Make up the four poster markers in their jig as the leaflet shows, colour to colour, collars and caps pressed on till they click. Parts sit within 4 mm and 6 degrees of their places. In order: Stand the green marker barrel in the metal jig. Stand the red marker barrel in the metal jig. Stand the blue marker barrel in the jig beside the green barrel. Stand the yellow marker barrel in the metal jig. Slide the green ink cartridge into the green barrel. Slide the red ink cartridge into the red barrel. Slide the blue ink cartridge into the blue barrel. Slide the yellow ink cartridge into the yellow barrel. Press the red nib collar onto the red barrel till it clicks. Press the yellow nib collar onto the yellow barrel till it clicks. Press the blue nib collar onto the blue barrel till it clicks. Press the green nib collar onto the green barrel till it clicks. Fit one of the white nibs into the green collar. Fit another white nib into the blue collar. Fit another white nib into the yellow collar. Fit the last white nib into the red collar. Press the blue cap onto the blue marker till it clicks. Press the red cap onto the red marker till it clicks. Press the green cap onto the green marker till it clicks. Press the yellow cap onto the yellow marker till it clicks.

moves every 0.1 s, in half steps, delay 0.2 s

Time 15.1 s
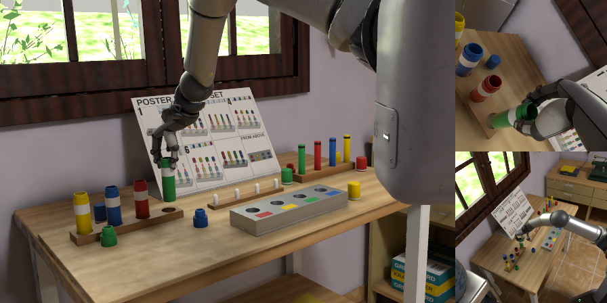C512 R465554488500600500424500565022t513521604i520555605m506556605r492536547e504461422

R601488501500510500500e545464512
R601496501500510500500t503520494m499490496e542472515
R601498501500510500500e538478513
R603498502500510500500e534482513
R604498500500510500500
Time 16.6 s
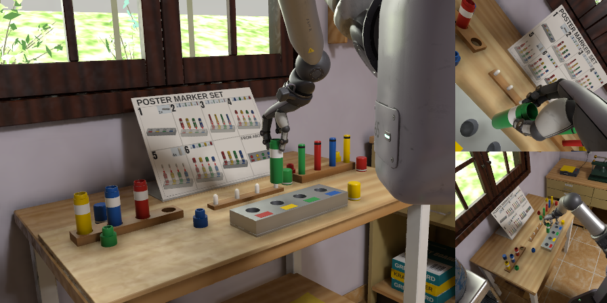C512 R528548490499600499439500579022t514521604i520555605m505556605r492536547e525448429

R540514501
R524520501
R511520501
R503518499
hold
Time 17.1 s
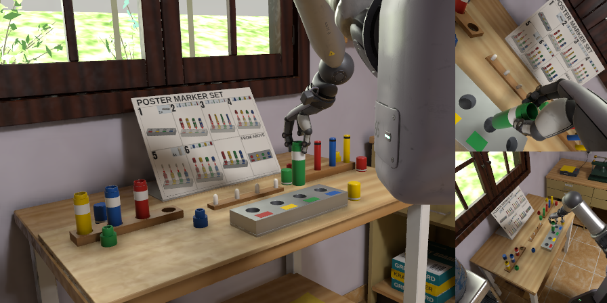C512 R539550491500600500440500580022t514521604i520555605m505556605r492536547e529450434

hold
hold
R499498497
hold
hold
R497498496
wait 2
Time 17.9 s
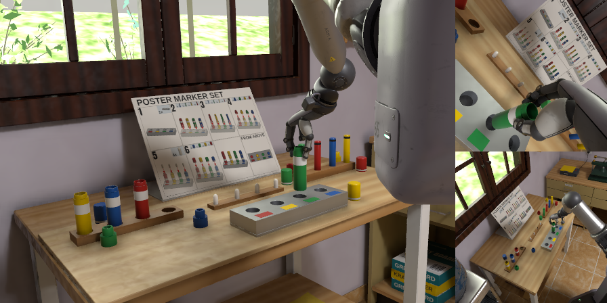C512 R539553491500600500440500580022t514521604i520555605m505556605r492536547e530451435

Rt501520494
hold
hold
R499506497499500502500
R498514495
R499518493
